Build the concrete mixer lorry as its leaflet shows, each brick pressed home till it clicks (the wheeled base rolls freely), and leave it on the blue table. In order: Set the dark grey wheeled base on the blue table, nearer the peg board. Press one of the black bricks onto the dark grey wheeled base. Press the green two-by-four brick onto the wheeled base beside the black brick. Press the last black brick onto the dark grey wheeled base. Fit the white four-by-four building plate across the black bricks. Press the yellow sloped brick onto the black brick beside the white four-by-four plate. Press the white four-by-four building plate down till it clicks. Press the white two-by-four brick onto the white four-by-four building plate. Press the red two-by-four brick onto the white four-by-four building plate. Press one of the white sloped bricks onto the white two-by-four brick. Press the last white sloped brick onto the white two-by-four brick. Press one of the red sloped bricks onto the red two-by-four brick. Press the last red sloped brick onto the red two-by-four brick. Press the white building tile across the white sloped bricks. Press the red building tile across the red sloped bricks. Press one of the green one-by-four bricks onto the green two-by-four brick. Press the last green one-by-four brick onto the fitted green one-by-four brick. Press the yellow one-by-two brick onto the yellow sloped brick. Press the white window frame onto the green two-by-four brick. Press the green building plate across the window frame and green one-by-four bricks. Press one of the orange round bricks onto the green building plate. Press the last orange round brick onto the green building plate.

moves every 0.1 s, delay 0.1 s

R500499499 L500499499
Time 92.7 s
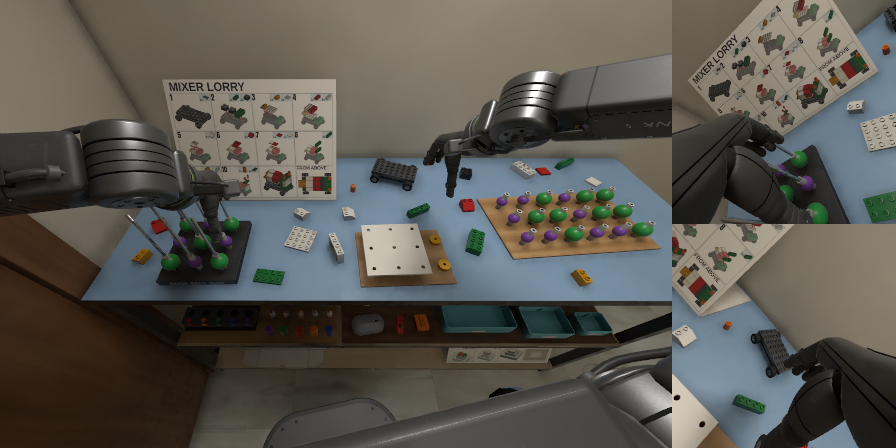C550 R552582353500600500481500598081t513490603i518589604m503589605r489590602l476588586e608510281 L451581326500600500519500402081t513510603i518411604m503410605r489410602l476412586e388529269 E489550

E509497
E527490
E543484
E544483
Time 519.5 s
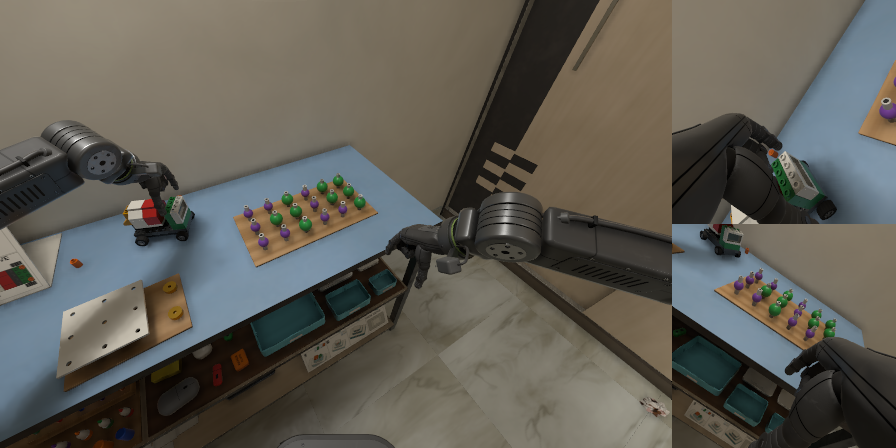C546 R533600322483598491449500586050t513497605i513582605m505537562r492534555l482533550e621560274 L407593362501600500510500400053t512505604i512416605m505464562r492466554l482467549e380551270 E500546

L539479446499511500500r500500501l500500501
L539480446499511500500r500501501
L538481446499512500500
L537482447499511500500
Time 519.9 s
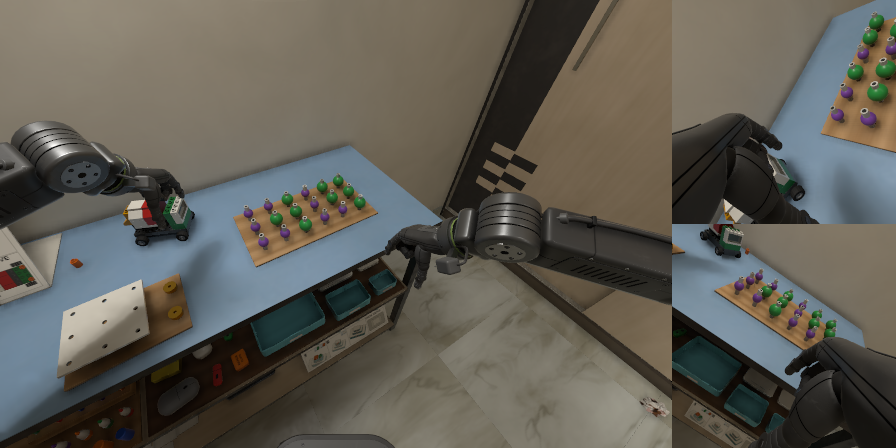C546 R533600322483598491449500586050t513496605i513582605m505537562r492534555l482533550e621560274 L419586346501600500498500400053t512505604i512416605m505464562r492466555l482467550e376550261 E500546

L536482449499511500500
L532484454499510500500
L528487461499509500500
L520490471
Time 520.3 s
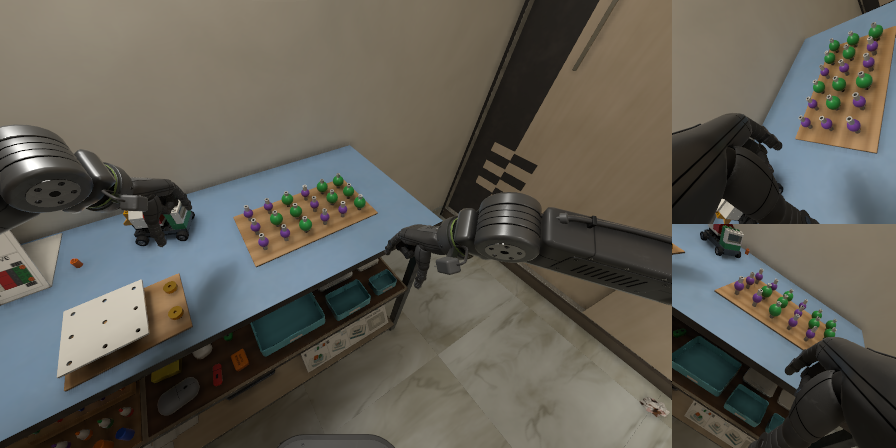C546 R533600322483598491449500586050t513496605i513582605m505537562r492534555l482533550e620560274 L430581332500600500487501401053t512505604i512416605m505464562r492466556l482467550e374549255 E500546

L513494482499504500500
hold
hold
hold
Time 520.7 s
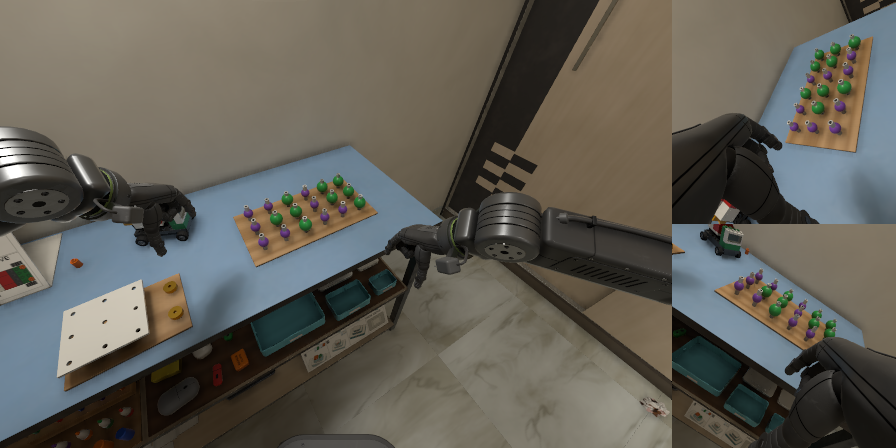C546 R533600322483598491449500586050t513496605i513582605m505537562r492534555l482533550e620560274 L434579326500600500483500401053t512505604i512416605m505464562r492466556l482467550e374549254 E500546

hold
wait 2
B500501504
L500500499 B501505515
B501511530
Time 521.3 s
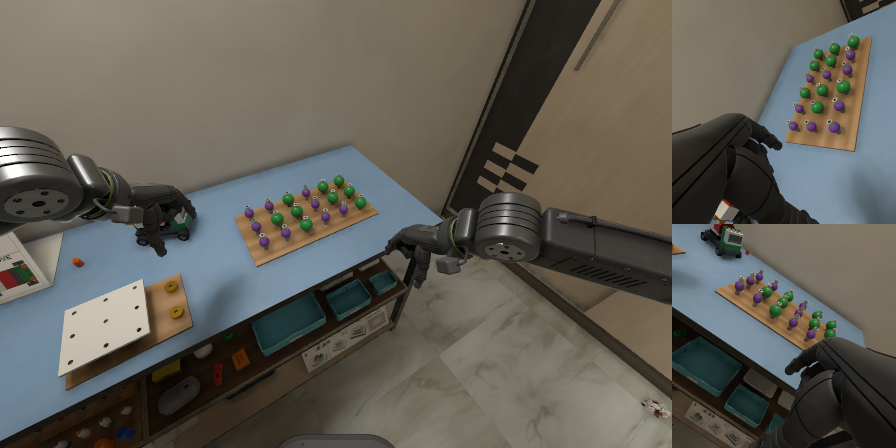C546 R533600322483598491449499586050t513496605i513582605m505537562r492534555l482533550e621560273 L434579326500600500483500402053t512505604i512416605m505464562r492466556l482467550e374549254 E500546

B501517546
B501522559
B501526568
B501527572
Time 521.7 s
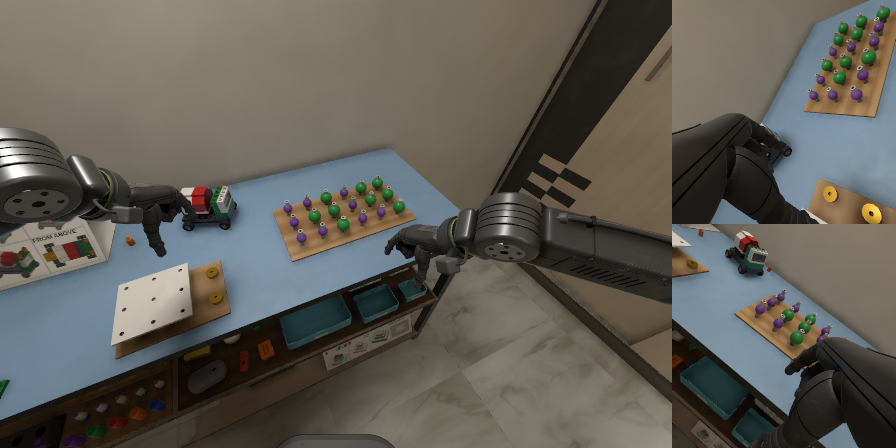C546 R532600322483598491449500586050t513496605i513582605m505537562r492534555l482533550e623560271 L434579326500600499483499402053t512505604i512416605m505464562r492466556l482467550e376549256 E500546

B501527572
B502525569
B502522561
B501518550
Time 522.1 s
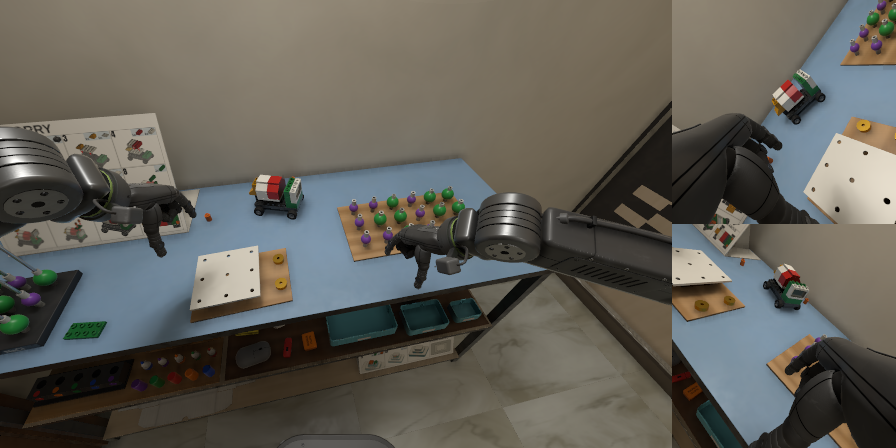C546 R533600322483598491449500586050t513496605i513582605m505537562r492534555l482533550e623560271 L434579326500600500483500402053t512505604i512416605m505464562r492466556l482467550e376549256 E500546

B500513536
B500507519
B501504510
B503505516
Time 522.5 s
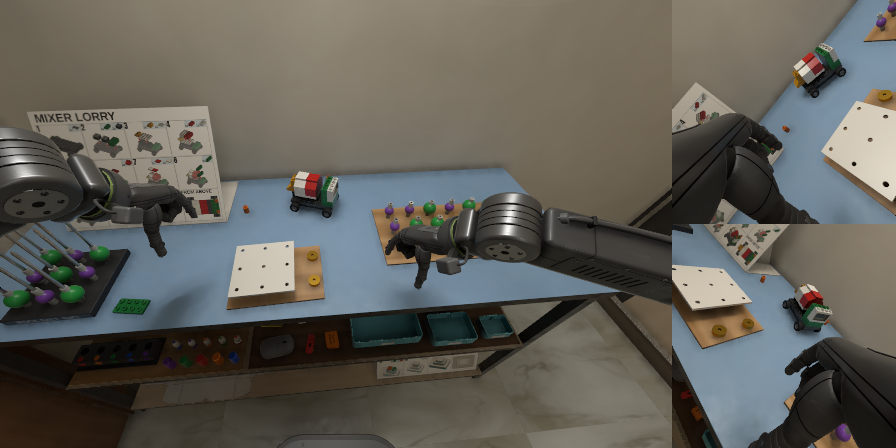C546 R533600322484598491449500586050t513496605i513582605m505537562r492534555l482533550e622560274 L434579326501600500483500402053t512505604i512416605m505464562r492466556l482467550e375549254 E500546

B506510531
B509515547
B511520559
B512522568
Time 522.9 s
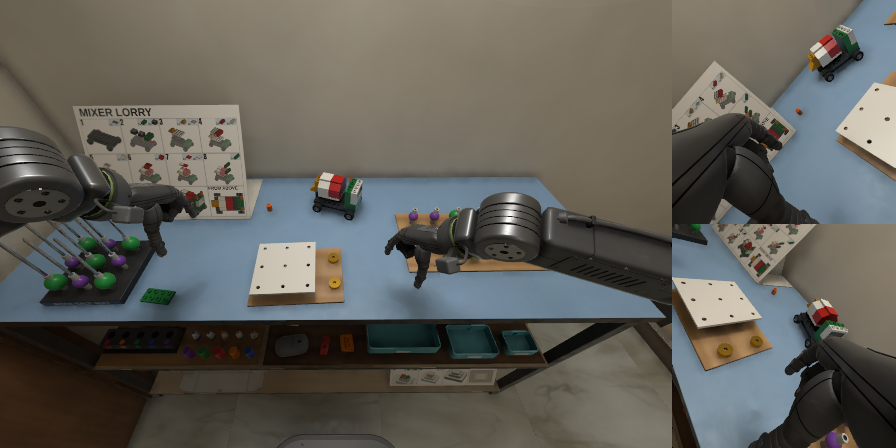C546 R532600323483598491449499586050t513496605i513582605m505537562r492534555l482533550e619560274 L433579326500600500483499402053t512505604i512416605m505464562r492466556l482467550e373549254 E500546

B512524573
B512523573
B512522568
B511519560
